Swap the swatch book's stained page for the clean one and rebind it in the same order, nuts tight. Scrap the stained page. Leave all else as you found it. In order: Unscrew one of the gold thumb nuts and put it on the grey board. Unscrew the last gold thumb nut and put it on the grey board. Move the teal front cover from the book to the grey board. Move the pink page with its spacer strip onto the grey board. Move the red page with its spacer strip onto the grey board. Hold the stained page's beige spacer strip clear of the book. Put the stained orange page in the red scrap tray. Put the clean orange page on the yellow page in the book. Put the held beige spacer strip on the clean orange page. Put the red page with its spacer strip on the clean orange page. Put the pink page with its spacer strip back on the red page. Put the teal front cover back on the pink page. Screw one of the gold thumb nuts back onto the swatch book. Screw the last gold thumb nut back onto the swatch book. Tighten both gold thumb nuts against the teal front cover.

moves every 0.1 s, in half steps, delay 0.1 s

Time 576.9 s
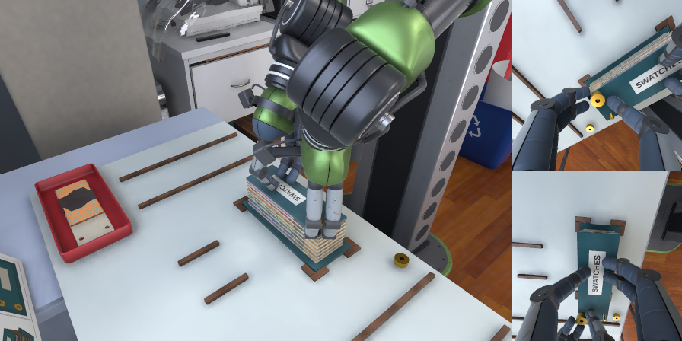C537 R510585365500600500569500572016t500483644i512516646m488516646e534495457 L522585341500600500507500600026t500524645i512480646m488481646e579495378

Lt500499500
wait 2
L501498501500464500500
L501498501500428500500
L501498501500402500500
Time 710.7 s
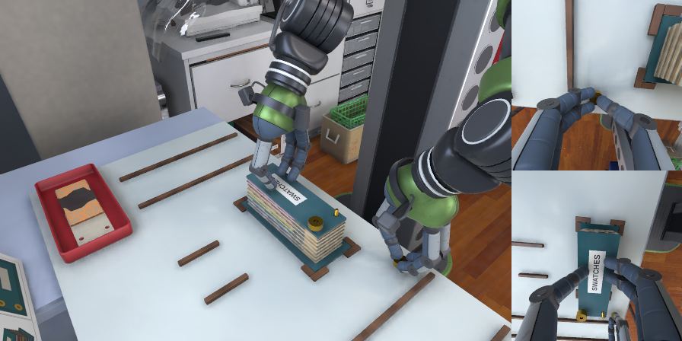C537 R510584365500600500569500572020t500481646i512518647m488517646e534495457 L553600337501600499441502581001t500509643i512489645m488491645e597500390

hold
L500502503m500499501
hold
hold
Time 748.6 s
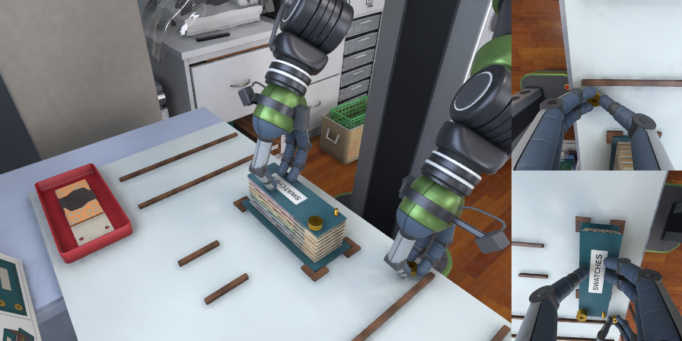C537 R510584365500600500569500572020t500481646i512518647m488517646e534495457 L555601333501600501414502449005t500511646i512490647m488489647e606501406

hold
Li500502500m500502500
hold
hold
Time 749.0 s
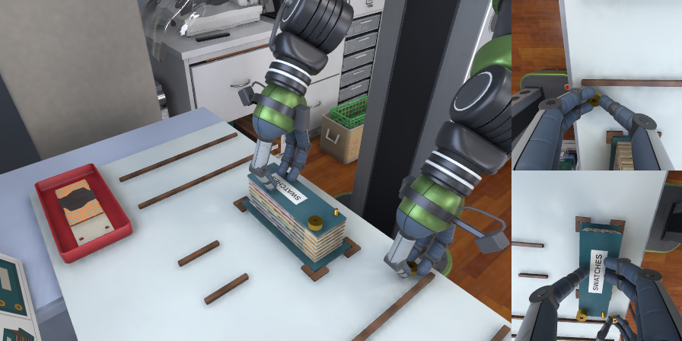C537 R510584365500600500569500572020t500481646i512518647m488517646e534495457 L555601333501600501414502449005t500511645i512490647m488489647e606501406

hold
Lt500501500i500499500m500500499
Lt500498500i500502500m500502500
hold
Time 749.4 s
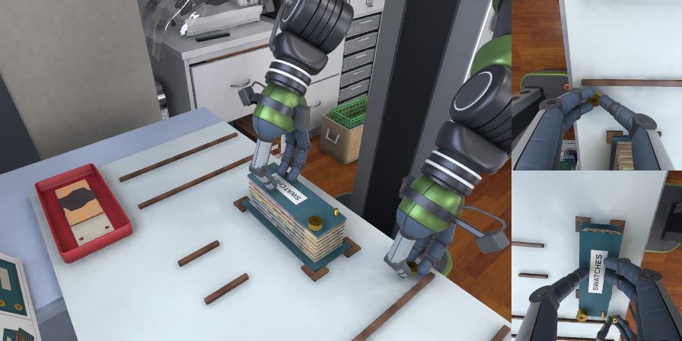C537 R510584365500600500569500572020t500481646i512518647m488517646e534495457 L555601333501600501414502449006t500512646i512489647m488489647e606501406

hold
Li500502499m500501499
Lt500501499i500499499m500500499
Lt500498499i500502499m500502499
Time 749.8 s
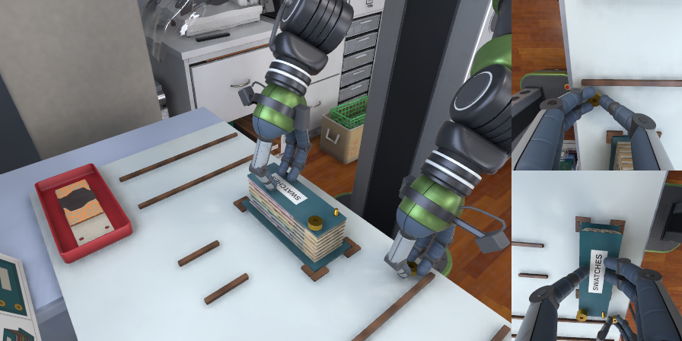C537 R510584365500600500569500572020t500481646i512518647m488517646e534495457 L555601333501600501414502449005t500511646i512490647m488489647e606501406

Lt500497499
hold
hold
hold
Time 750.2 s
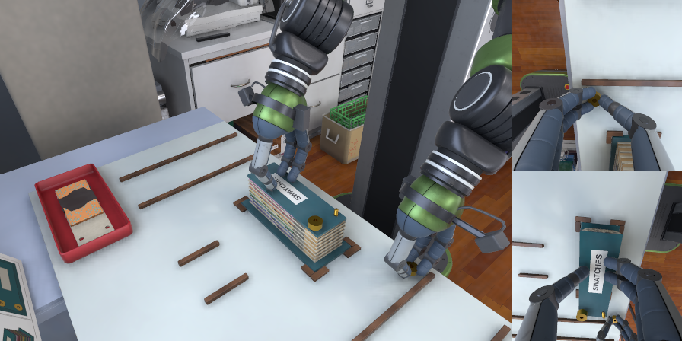C537 R510584365500600500569500572020t500481646i512518647m488517646e534495457 L555601333501600501414502449004t500511646i512490647m488489647e606501406

Lt500499500i500501500m500501500
Lt500500499i500500499m500501500
Lt500502500i500498500m500498500
Lt500504500i500496500m500496500
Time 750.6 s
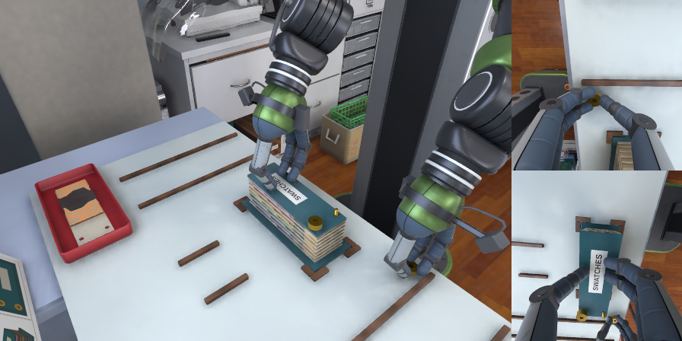C537 R510584365500600500569500572020t500481646i512518647m488517646e534495457 L555601333501600501414502449005t500512646i512490647m488489647e606501406

Lt500509500i500492500m500492500
Lt500507500m500494500
Lt500504500
hold
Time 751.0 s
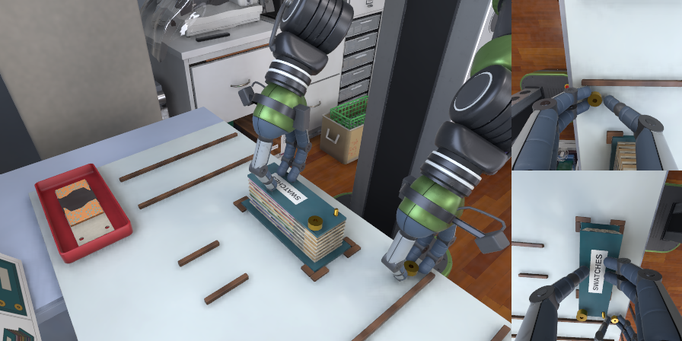C537 R510584365500600500569500572020t500481646i512518647m488517646e534495457 L555601333501600501414502449020t500519646i512483647m488482647e606501406

hold
hold
L500496503t500502500i500497500m500497500
L500492503
L501490501t500502500i500498500
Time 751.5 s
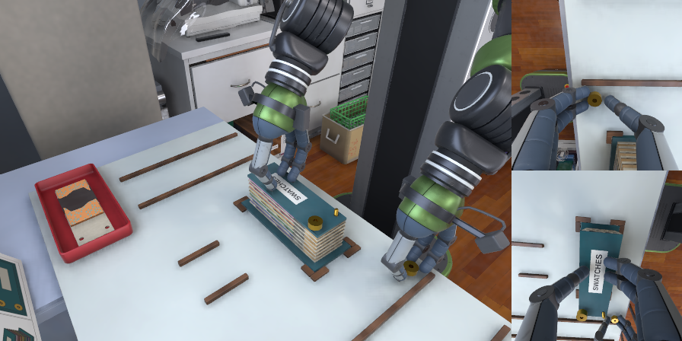C537 R510584365500600500569500572020t500481646i512518647m488517646e534495457 L555601333501600501414502449022t500520646i512481647m488481647e606501406

L501490501
L501488501
L500486503
L500484503499500499500
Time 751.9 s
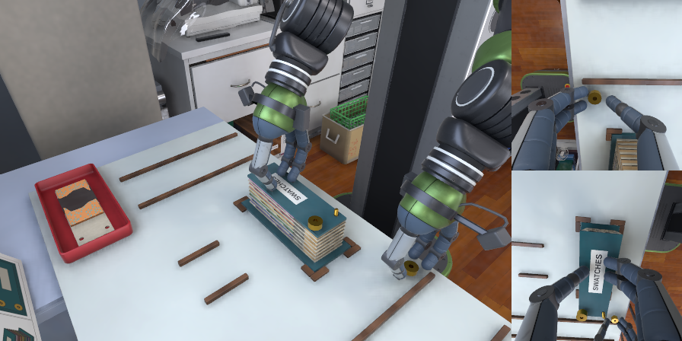C537 R510584365500600500569500572020t500481646i512518647m488517646e534495457 L555599333501600501414502449026t500522646i512479647m488479647e607501407

L500484503
L500482503
L499480501
L497478503500502500500
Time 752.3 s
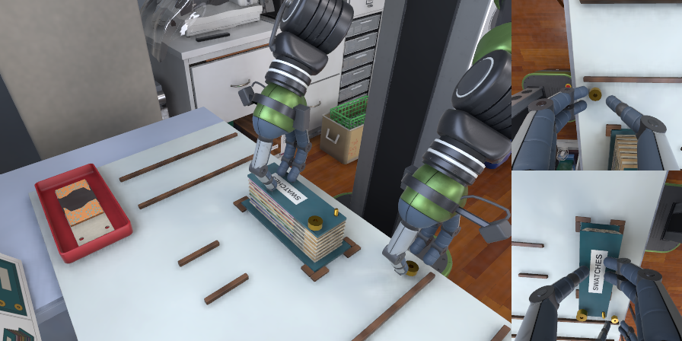C537 R510584365500600500569500572020t500481646i512518647m488517646e534495457 L555597333502600501414502449026t500522646i512479647m488479647e608501408

L494478503500504500500
L493478504500516500500
L491478506500528500500
L489476505500538500500
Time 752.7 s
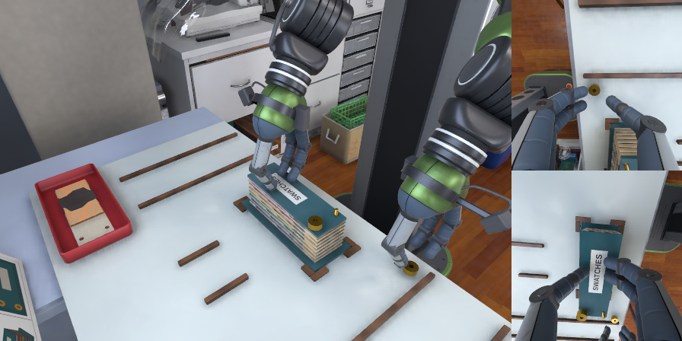C537 R510584365500600500569500572020t500481646i512518647m488517646e534495457 L554593333502600501413502451026t500522646i512479647m488479647e608500409

L486476508500542500500
L486476508500544500500
L484476510500546500500
L483476508500546500500
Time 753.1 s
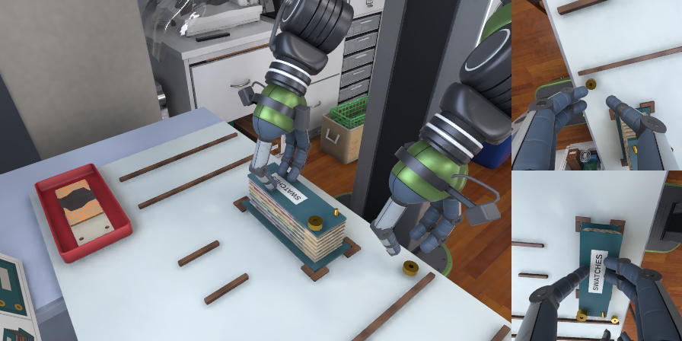C537 R510584365500600500569500572020t500481646i512518647m488517646e534495457 L551589334502600500403502474026t500522646i512479647m488479647e608501408

L483476508500546500500
L483476508500546500500
L484476510500546500500
L483478508500546500500
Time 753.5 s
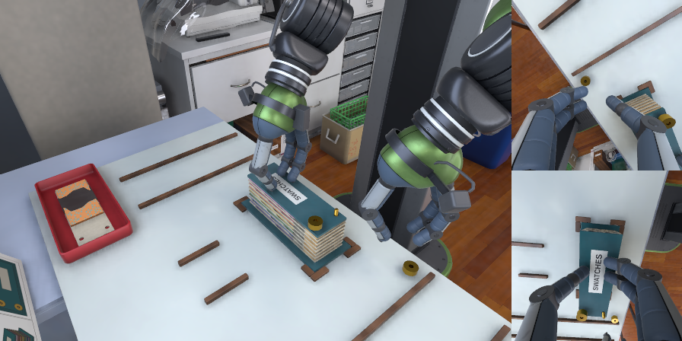C537 R510584365500600500569500572020t500481646i512518647m488517646e534495457 L548585335502600499400502503026t500522646i512479647m488479647e606501406

L480480508500546500500
L479482507500544500500
L477484508501544499500
L474488508501546499500
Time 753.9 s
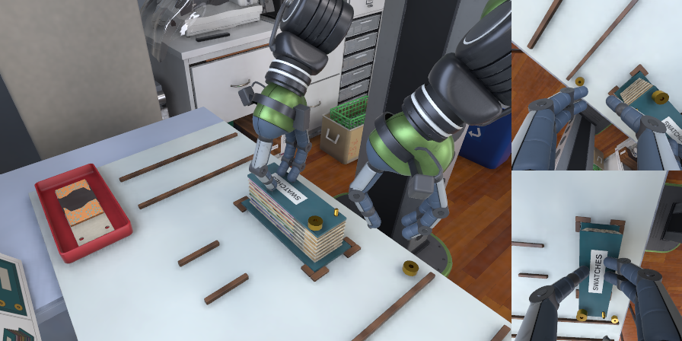C537 R510584365500600500569500572020t500481646i512518647m488517646e534495457 L545582336502600498405503531026t500522646i512479647m488479647e605501403

L474492508500546500500
L473494507500546500500
L472496508500546500500
L472496508500546500500
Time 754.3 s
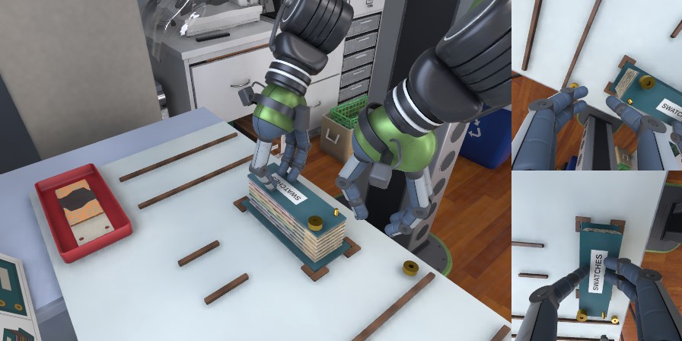C537 R510584365500600500569500572020t500481646i512518647m488517646e534495457 L540580337502600497417503556026t500522646i512479647m488479647e601501398

L473496509500544500500
L472494508499544499500
L472496508499546499500
L472496508500546500500
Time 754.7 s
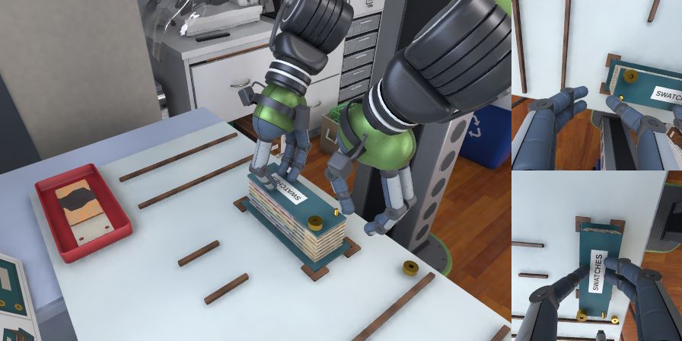C537 R510584365500600500569500572020t500481646i512518647m488517646e534495457 L535580338501600497436504577026t500522646i512479647m488479647e597501393

L473496509501546499500
L474496508501544499500
L474496508500544500500
L474496508500542500500
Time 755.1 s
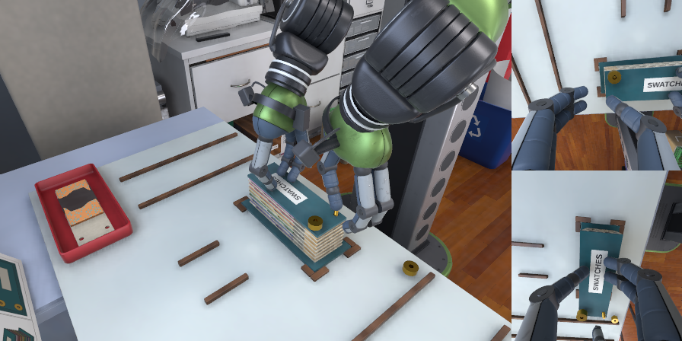C537 R510584365500600500569500572020t500481646i512518647m488517646e534495457 L530579339501600496461504592026t500522646i512479647m488479647e592500388

L474494508500540500500
L477496508500528500500
L479496507
L480498508500506500500
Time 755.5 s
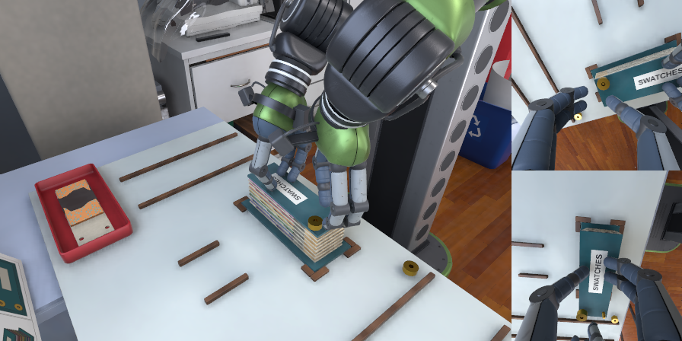C537 R510584365500600500569500572020t500481646i512518647m488517646e534495457 L525579340500600496484504599026t500522646i512479647m488479647e587498384

L481498507
L486502505
L490506504
L494510503
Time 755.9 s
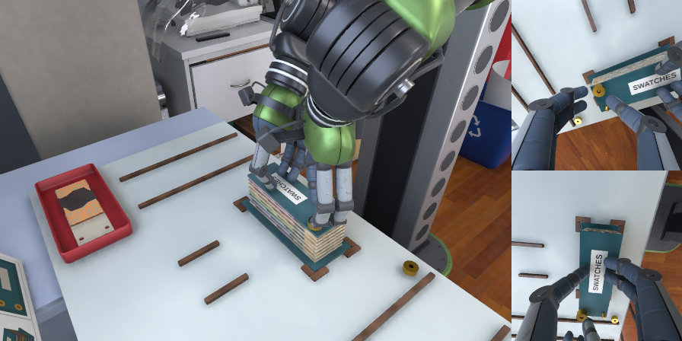C537 R510584365500600500569500572020t500481646i512518647m488517646e534495457 L522579341500600496486504599026t500522646i512479647m488479647e585498383

L497510503
L500510503
L499508501
L501508501
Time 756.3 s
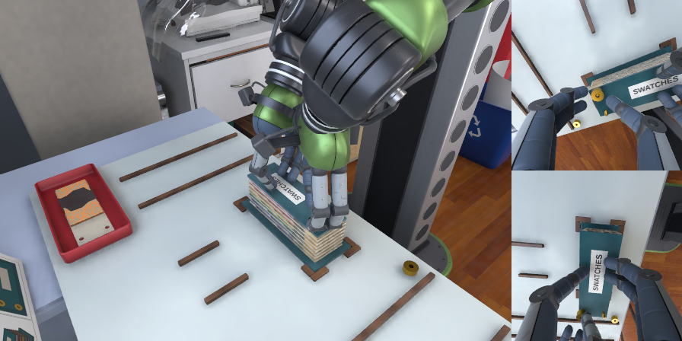C537 R510584365500600500569500572020t500481646i512518647m488517646e534495457 L521581341500600496486504599026t500522646i512479647m488479647e584497382

L501506501
L501504501
hold
hold
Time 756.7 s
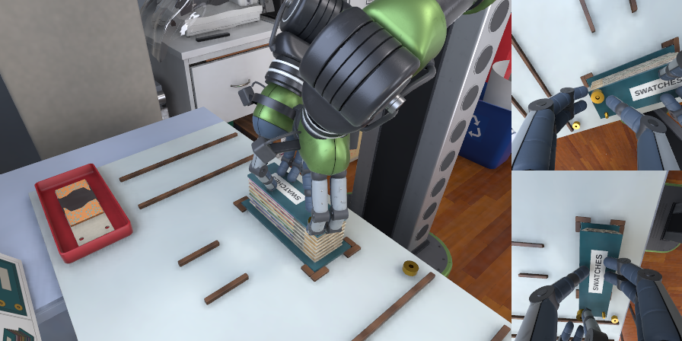C537 R510584365500600500569500572020t500481646i512518647m488517646e534495457 L521582341500600496486504599026t500522646i512479647m488479647e584497382

hold
hold
hold
hold
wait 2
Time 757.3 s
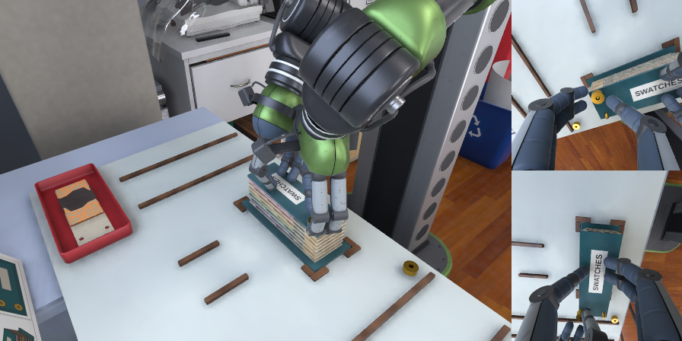C537 R510584365500600500569500572020t500481646i512518647m488517646e534495457 L521583341500600496486504599026t500522646i512479647m488479647e583497382

hold
hold
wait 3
L500502503t500498500i500502500m500502500
L500506503t500495499i500503500m500504499
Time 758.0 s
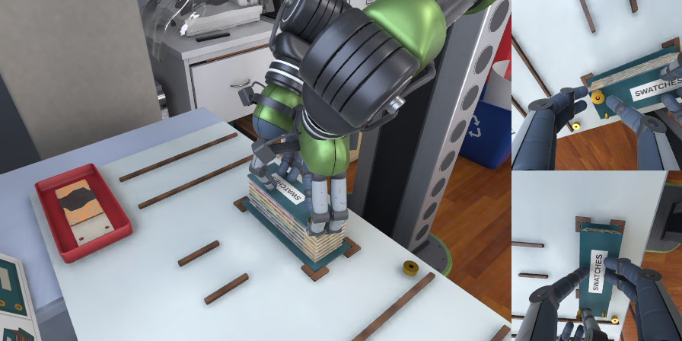C537 R510584365500600500569500572020t500481646i512518647m488517646e534495457 L521583341500600496486504599026t500522646i512479647m488479647e583497382

L500508503t500498500i500502500m500502500
L501506501m500501500
L501506501
L501504501
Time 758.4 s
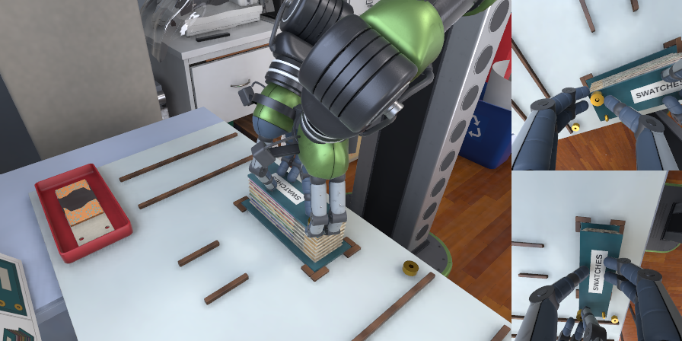C537 R510584365500600500569500572020t500481646i512518647m488517646e534495457 L521584341500600496486504599021t500519646i512481647m488481647e583497381

hold
hold
hold
hold
hold
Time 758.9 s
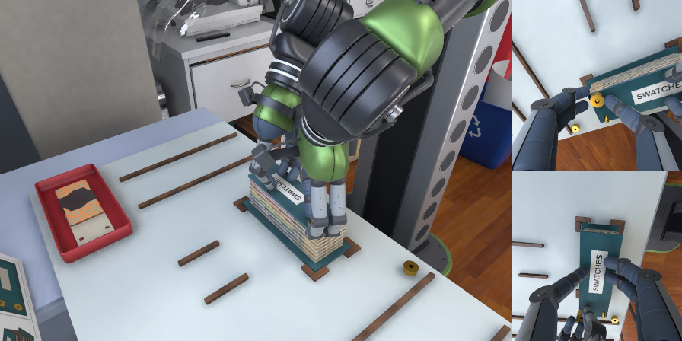C537 R510584365500600500569500572020t500481646i512518647m488517646e534495457 L521585341500600496486504599021t500520646i512481647m488481647e583497381

hold
hold
hold
hold
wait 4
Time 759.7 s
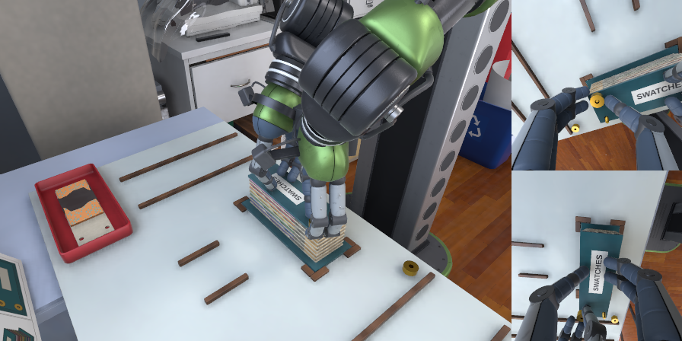C537 R510584365500600500569500572020t500481646i512518647m488517646e534495457 L521585341500600496486504599021t500520646i512481647m488481647e583497381

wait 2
Lt500495500i500505500m500505500
Lt500494498i500504499m500505499
Lt500482492i500514495m500514495
L501500501t500471484i500522490m500523490
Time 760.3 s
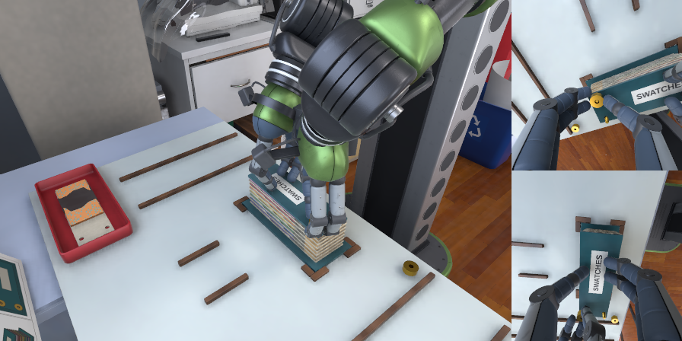C537 R510584365500600500569500572020t500481646i512518647m488517646e534495457 L521585341500600496486504599013t500516645i512485646m488485646e583497381

Lt500475487i500518492m500519491
Lt500486494i500508497m500512495
Lt500489496i500505498m500511495
Lt500492497i500503499m500510496
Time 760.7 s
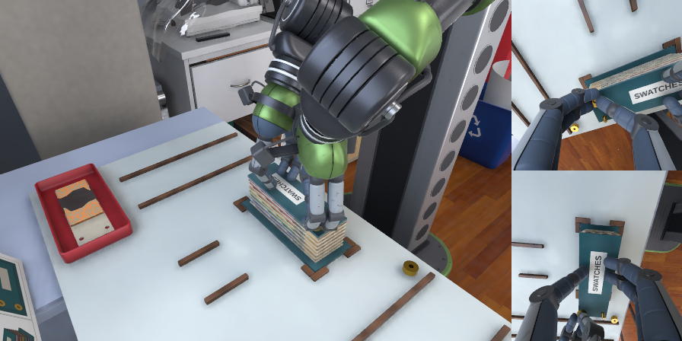C537 R510584365500600500569500572020t500481646i512518647m488517646e534495457 L521584342500600496486504599000t500508641i512495643m488489645e583497381

Lt500494498i500501500m500508497
Lt500497500i500498501m500505498
Lt500498500i500496502m500504499
Lt500498500
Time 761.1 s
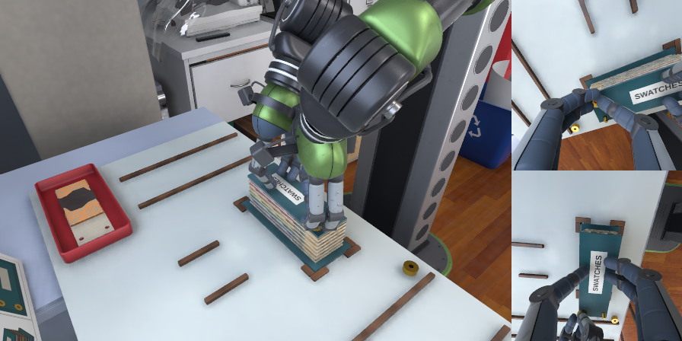C537 R510584365500600500569500572020t500481646i512518647m488517646e534495457 L520584341499600496486504599000t500508642i512495643m488490645e583497381

Lt500500501i500496502m500502500
Lt500501501i500496501m500501500
Lt500503502i500496502m500499501
L504508501500498497500
